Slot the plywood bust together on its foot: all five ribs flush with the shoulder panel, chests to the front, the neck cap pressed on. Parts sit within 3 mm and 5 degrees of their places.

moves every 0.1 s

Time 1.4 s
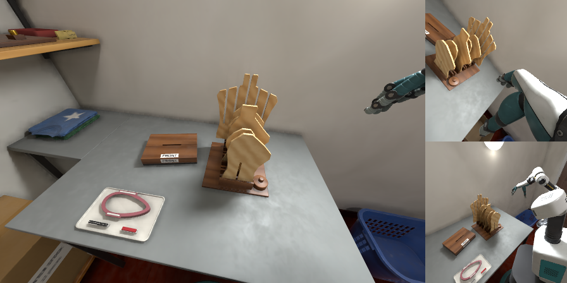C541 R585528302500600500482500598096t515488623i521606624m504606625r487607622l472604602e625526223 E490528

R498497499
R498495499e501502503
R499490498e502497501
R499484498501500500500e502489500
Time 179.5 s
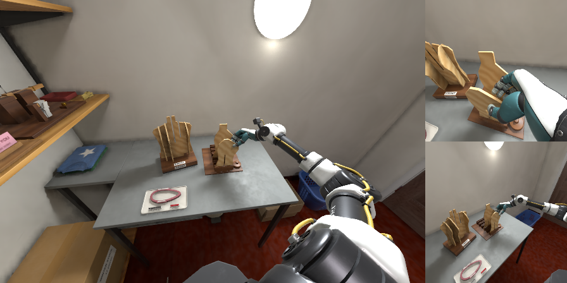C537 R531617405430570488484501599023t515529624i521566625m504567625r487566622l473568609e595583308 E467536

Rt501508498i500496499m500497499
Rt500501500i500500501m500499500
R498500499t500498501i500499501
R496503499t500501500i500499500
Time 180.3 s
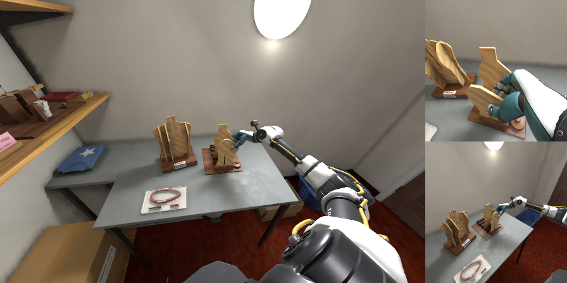C537 R529620405430571489485501599022t515529624i521565626m504565625r487566622l473568609e593587308 E467536

R495503498
hold
hold
hold
Rt500505500i500494500m500496500r500494500l499496500
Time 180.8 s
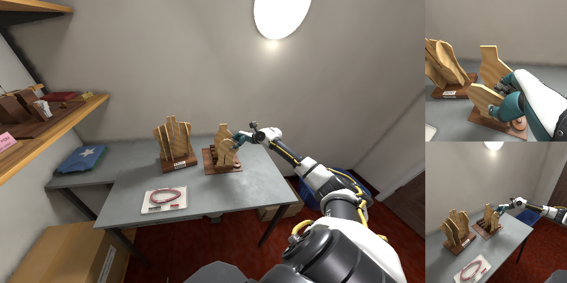C537 R528621404430571490486500599022t515528624i521565626m504565625r487566622l473568609e592589308 E467536

hold
Ri500494500m500496500r500494500l500495500
Rt500504500i500494500m500495500r500494499l500495500
Rt500504500i500494500r500494500l500495500
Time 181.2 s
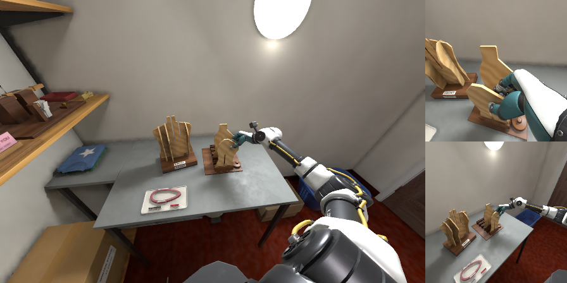C537 R528621404430571490486500599009t515534624i521557626m504559625r487558622l472562609e592588308 E467536

Rt500504500i500494500m500495500r500494500l500495500
Rt500504500i500494499m500495500r500495500l500495500
Rt499500500i500498499m500495500r500495500l500495500
Rm500495500r500499499l500495500
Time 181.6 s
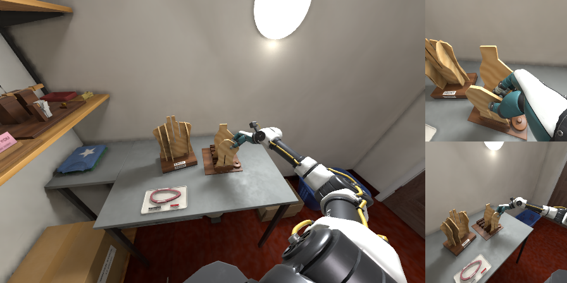C537 R528621404430571490486500599004t515534625i521553626m504554625r487553623l472556609e592588308 E467536

Rt500506498i500497499m500500499r500498499l500493500
Rt501514496i499494498m500500499r500498499l500495500
Rt502520493i499490497m500498498
Rt502520493l501498499
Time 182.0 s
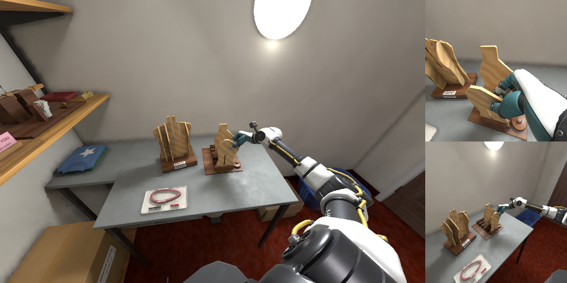C537 R528621404430571490485500599002t515536625i521552625m504554625r487553622l472552610e592588308 E467536

Ri499490496r501497499
R500497499l502497499
R500495499l501498499
R500490499
R499486499
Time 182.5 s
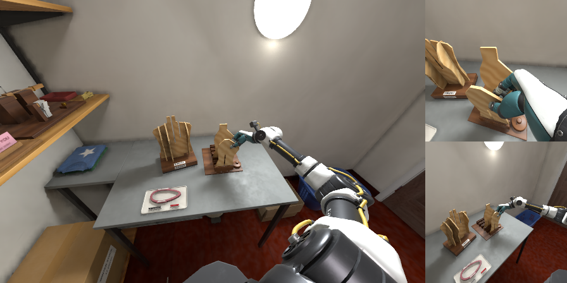C537 R528620404430571490485500599002t515536625i520552625m504553624r487553622l472552609e593587308 E467536

R499481499
R500476499
R499473498
R498473497
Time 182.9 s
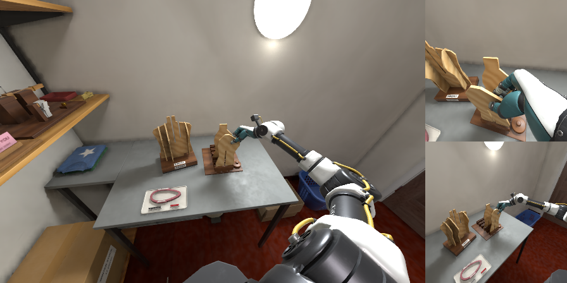C537 R528611405430571490485500599002t515536625i520552625m504553624r487553622l472552609e595582309 E467536

R499475498
R500478499
R500486499i500488495
hold
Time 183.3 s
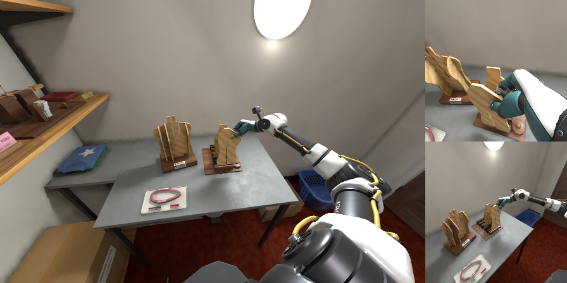C537 R528603404430571490486500599001t515537624i520553626m504553624r488552622l473551609e597577309 E467536

hold
hold
R499494499499501499500
R499489500498503498500i499488495l500501500
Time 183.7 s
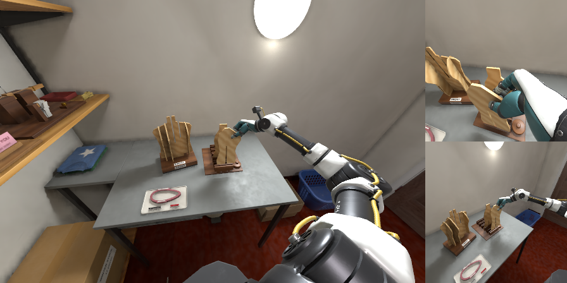C537 R528603404431571490486501599001t516537624i521553626m504553624r488552622l473551609e596577309 E467536

R496480500497505497500
R494473501497507497500
R492469503498509497500
R490470505499510498500
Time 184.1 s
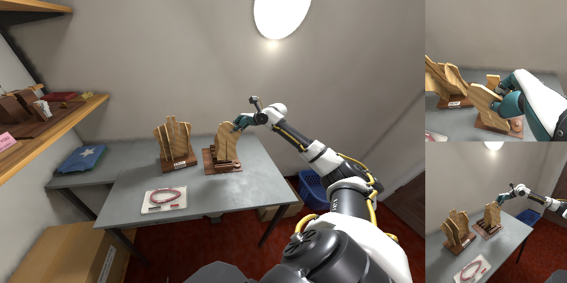C537 R526594406433574494496505600001t516537624i521553626m504553624r488552622l473552609e594578312 E467536

R488471508500510500500
R485471510501510501500
R484471510501510501500
R482471508502509502500
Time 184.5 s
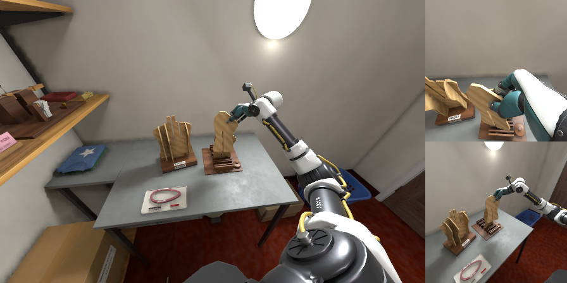C537 R521583410432573504510505599001t516537624i521553626m504553624r488552622l473552609e581587318 E467536

R482472508502509502500
R482474508502510502500
R482474508503510502500
R482474506503510502500
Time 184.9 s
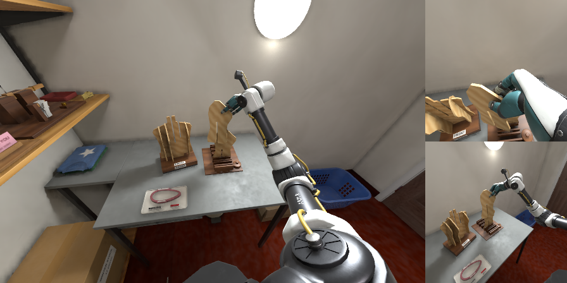C537 R514572415431571515524502597001t516537624i521553626m504553624r488552622l473552609e564592326 E467536

R483475504503510501500
R483476502502510501500
R483477502502510502500
R482478502502510502500
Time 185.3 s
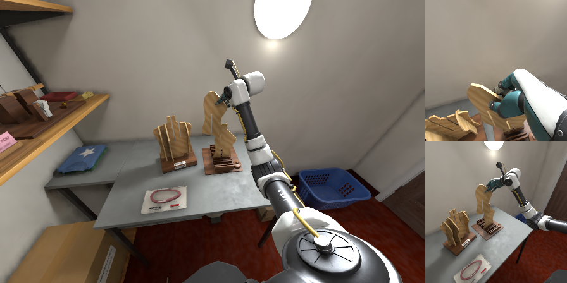C537 R509564417433569526536500593001t516537624i521553626m504553624r488552622l473552609e546592330 E467536

R482479501502510501500
R481480500502510501500
R481481499501510501500
R481482499501511501500
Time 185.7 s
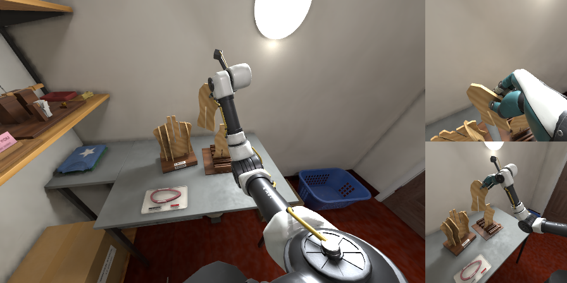C537 R501556418436567537549499587001t516537624i521553626m504553624r488552622l473552609e529589332 E467536

R480483498501511501500
R479484497500510501500
R479485496500510501500t501517494i499487495r500499500
R479487496501511500500
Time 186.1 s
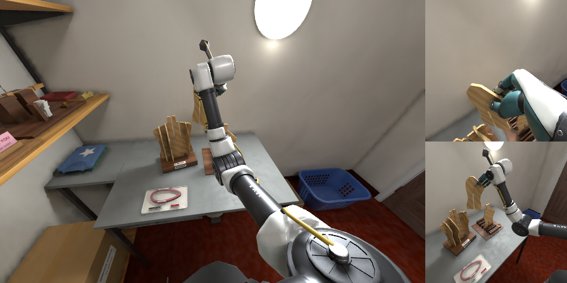C537 R493549419442566547563500578001t516537624i522553626m504553624r487552622l473552609e513584331 E467536

R478489496501511500500
R475489496501511500500
R473489496500512500500
R470491496500512499500
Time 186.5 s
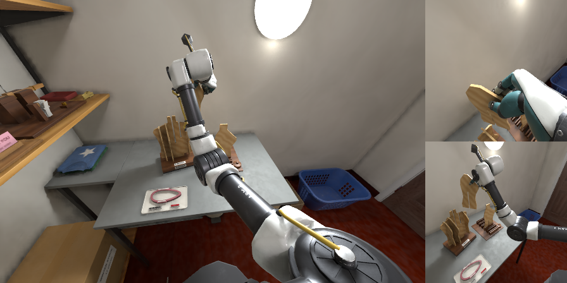C537 R483545418450566556575499567001t516537625i522552626m504553624r487552622l473552609e500579327 E467536

R467492496501512499500
R466494495502512499500
R466495494502511498500
R466497493502511498500
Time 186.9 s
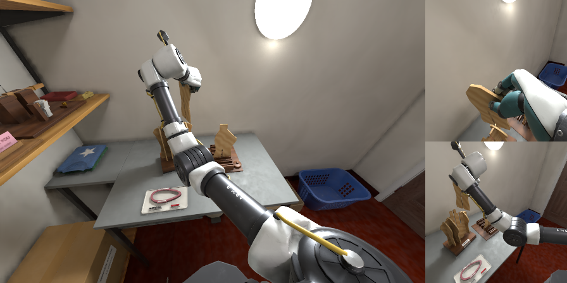C537 R470543417462566565585496553001t516537625i522552626m504553624r487552622l473552609e488572321 E467536

R470497493502510498500
R476498494502508498500
R484498495502505499500
R491499496502503500500
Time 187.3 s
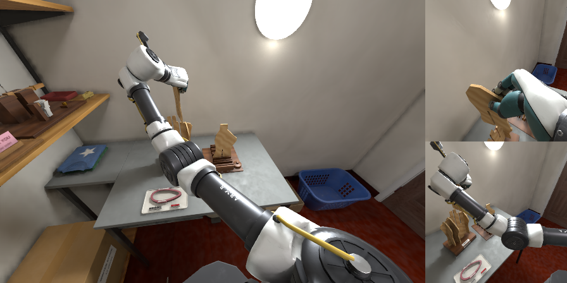C537 R461543416472566570590493543001t516537625i522552626m504553624r487552622l473552609e482566318 E467536

R496499497501502500500
R499499498
hold
Ri497487494r500498499l501500500
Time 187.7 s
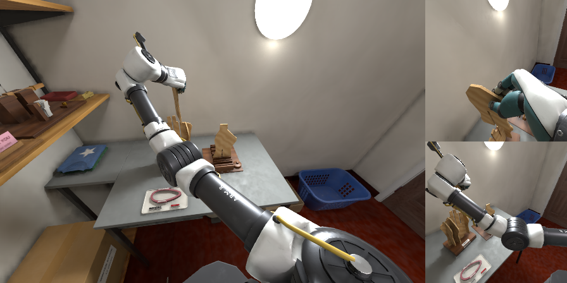C537 R460544415474565571591493540001t516537625i522552626m504553624r487552622l473552609e481565317 E467536

hold
R500499498
R500500499500501501500
R500501499499501502500
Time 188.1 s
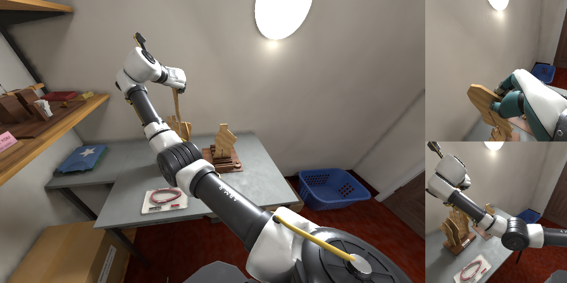C537 R460544415473565571591493540001t515537624i519552626m504553624r487552622l474552609e481565317 E467536

R500501499499502502500
R501501498
R501500497500501501500
R500500497500501501500
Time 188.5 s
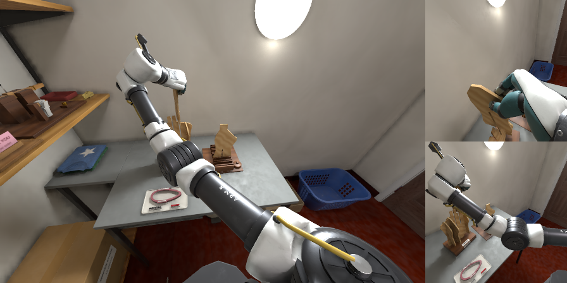C537 R460545416473565571592495538001t515537624i519552626m504553624r487552622l474552609e481565317 E467536

R500502498
R500505498
R500508499
R500510499
